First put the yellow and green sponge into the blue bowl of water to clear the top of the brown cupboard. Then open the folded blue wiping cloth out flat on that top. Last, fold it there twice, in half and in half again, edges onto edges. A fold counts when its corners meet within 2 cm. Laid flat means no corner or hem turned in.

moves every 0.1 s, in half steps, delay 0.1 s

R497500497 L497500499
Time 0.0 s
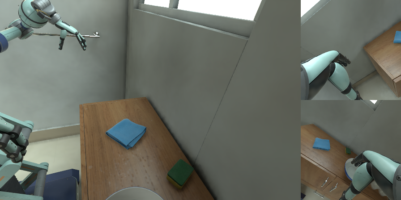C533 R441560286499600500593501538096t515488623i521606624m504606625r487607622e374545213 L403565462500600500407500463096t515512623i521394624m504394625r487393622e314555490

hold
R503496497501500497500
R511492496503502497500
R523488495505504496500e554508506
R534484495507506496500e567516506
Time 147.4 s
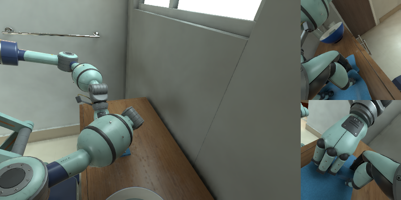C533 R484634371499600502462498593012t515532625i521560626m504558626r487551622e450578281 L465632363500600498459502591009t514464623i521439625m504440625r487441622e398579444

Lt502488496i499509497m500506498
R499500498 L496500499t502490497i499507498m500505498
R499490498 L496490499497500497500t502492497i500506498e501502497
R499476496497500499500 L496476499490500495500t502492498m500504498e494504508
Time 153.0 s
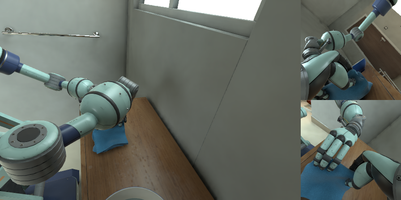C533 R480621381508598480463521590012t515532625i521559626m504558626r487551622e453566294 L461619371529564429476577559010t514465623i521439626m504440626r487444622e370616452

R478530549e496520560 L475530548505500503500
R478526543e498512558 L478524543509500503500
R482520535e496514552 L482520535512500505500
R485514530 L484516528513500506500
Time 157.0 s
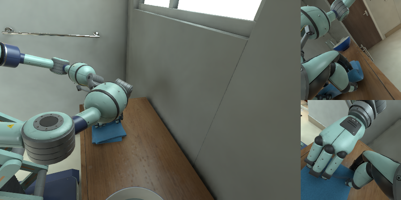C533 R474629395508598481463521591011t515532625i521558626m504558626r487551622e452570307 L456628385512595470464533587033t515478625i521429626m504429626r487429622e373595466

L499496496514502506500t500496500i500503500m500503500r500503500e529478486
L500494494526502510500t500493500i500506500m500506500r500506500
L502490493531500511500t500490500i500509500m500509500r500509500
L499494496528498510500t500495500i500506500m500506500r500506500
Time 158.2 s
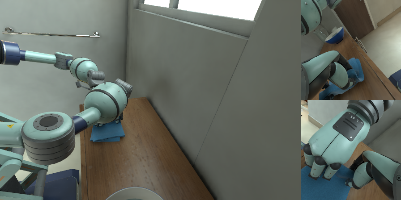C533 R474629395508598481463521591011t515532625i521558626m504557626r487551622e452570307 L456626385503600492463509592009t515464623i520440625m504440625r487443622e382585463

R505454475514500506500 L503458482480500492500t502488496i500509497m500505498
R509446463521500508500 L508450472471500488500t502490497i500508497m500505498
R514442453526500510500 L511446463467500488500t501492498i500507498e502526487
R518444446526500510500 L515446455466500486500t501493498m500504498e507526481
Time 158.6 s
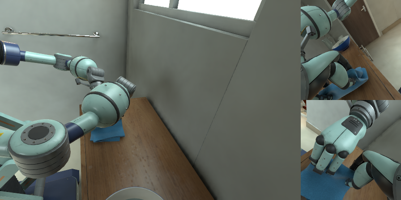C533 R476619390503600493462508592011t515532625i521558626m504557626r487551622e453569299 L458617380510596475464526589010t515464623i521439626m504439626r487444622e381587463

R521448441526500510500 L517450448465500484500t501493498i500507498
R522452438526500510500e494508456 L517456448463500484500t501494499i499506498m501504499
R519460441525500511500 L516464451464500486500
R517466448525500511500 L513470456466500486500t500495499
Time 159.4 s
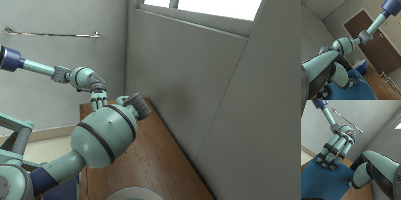C533 R484605371489595528464470588011t515532625i521559626m504558626r487551622e449574275 L465603362526572435473570566011t515465624i521439626m504440626r487444622e380603454

hold
R496498501500500500500 L496496499t500498500i500503499
Lr500502499
hold
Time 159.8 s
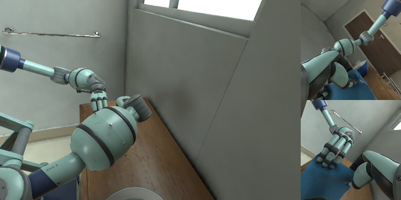C533 R484604371488595528464469588011t515532625i521559626m504558626r487551622e449575274 L465603362527571435473570566012t515467625i521440626m504440626r488445622e380605453

hold
Lr500502500
Lt500498499
hold
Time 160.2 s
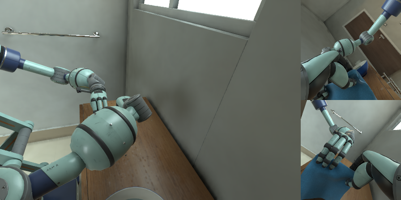C533 R484604371488595528464469588011t515532625i521559626m504558626r487551622e449575274 L465603362527571435473570566012t515467625i521440626m504440626r487445622e380605453

hold
hold
Lt500496499
Li500503499m500502499
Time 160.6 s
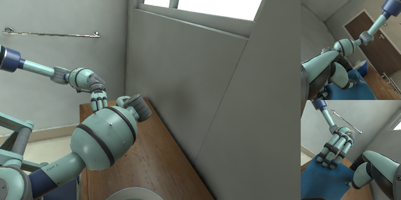C533 R484604371488595528464469588011t515532625i521559626m504558626r487551622e449575275 L465603362527571435473570566012t515468624i521440626m504440626r487446622e380605453

Lt501495499
hold
Li500503499
hold
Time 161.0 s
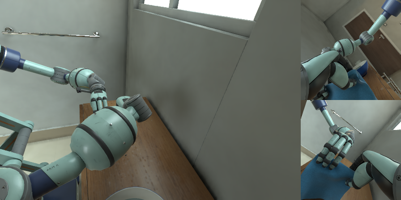C533 R484604371488595528464469588011t515532625i521559626m504558626r487551622e449575275 L465603362527571435473570566011t515467624i521440626m504441626r487446622e380605453

hold
hold
hold
hold
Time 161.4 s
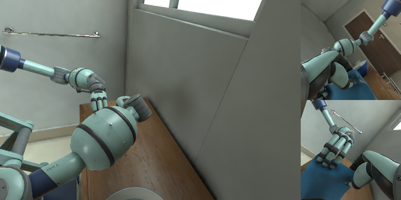C533 R484604371488595528464469588011t515532625i521559626m504558626r487551622e449575275 L465603362527571435473570566011t515467624i521440625m504441626r487446622e380605453

hold
hold
hold
hold
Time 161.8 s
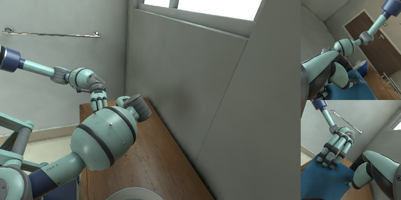C533 R484604371488595528464469588011t515532625i521559626m504558626r487551622e449575275 L465603362527571435473570566011t515467624i521440625m504441626r487446622e380605453

hold
hold
R492512509 L492512509
R486524521 L488528521
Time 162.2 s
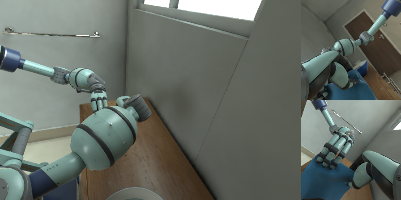C533 R484604371489595528464469588011t515532625i521559626m504558626r487551622e449575275 L465603362527571435473570566011t515467624i521440625m504440626r487446622e380605453

R481534538 L481536538
R477536547 L477538547
R475538554 L475538552e468522512
R475538554 L473538553e468518512
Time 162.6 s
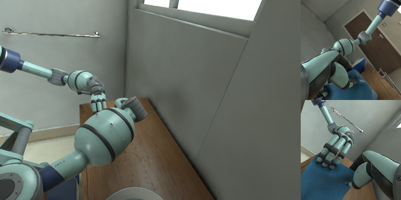C533 R480612380488595528464469588011t515532625i521559626m504558626r487551622e449578279 L462611371527571435473571566011t515467624i521440625m504440626r487446622e374609455

R475538554 L474538555500502500500e468518510
R474536557 L474538555
R474536555e503520562 L473538553
R475532552e503514562 L475534552
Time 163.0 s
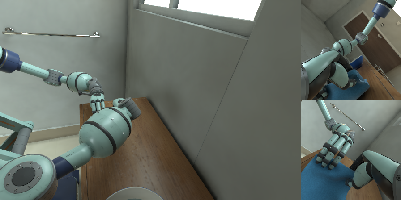C533 R475621392488595528464469588011t515532625i521559626m504558626r487551622e450583287 L457619383527571435474571566011t515467624i521440625m504441626r487446622e365613460

R478528549490500495500 L477530547503500503500
R477524547480500490500 L480524542508500504500
R478518543475500489500 L483520537510500505500
R482512535474502490500 L485514530512500505500
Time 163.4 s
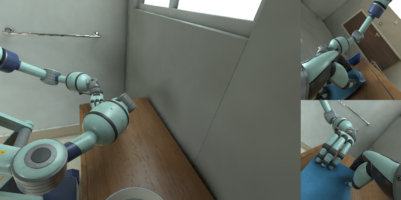C533 R471627402492598519463479590011t515532625i521559626m504558626r487551622e451582297 L453626393526573437472568568011t515467624i521441625m504441625r487446622e358614463

R488506523473502488500 L489508518512500505500
R490502514475500489500 L492502509509500503500
R494500506485500492500 L495500504507500502500
hold
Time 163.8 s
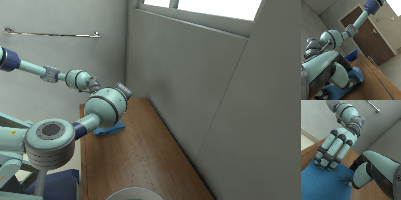C533 R469629406499600501462499593011t515532625i521559626m504558626r487551622e451576307 L451628397523578442471562573012t515468625i521441625m504441625r487446622e356612466

hold
hold
hold
R496498501486500494500
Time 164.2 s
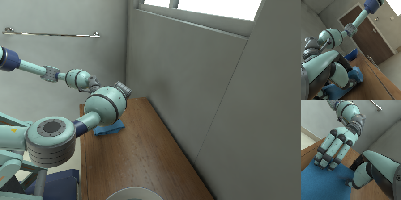C533 R470629406500600500462500593011t515532625i521559626m504558626r487551622e451575308 L451628397523579443470561573012t515468625i521441625m504441625r487446622e356611467

R494498502471500488500
R493496504463500484500e490464581
R493498504463500484500e485466585
R493496504463500484500e480472586
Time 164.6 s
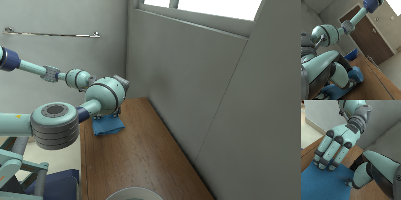C533 R469629406508598480463521590011t515532625i521558626m504557625r487551622e451569316 L451628397523579443470561573012t515468625i521441625m504441625r487446622e356611467

R495498504466500486500e473482586 Le515500493
R496498501478500490500
hold
hold
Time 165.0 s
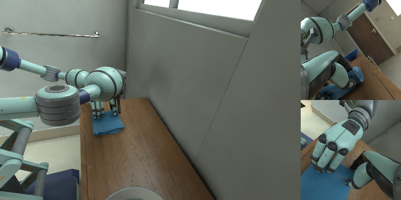C533 R470629407516591461466542584011t515532625i521558626m504557625r487551622e448563328 L451628397523579443470562573012t515468625i521441625m504441625r487446622e356610467

hold
hold
hold
hold
